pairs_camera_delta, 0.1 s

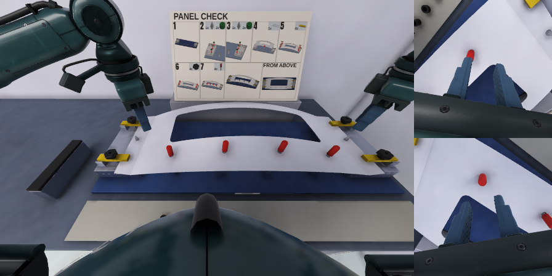R 415 -42 372, 0 69 72, -71 51 -49, 31. L -167 -42 367, 0 70 71, -53 -60 59, 31. Base. Head 0 46. Camera 494, 0 -70 -72

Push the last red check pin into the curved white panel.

done
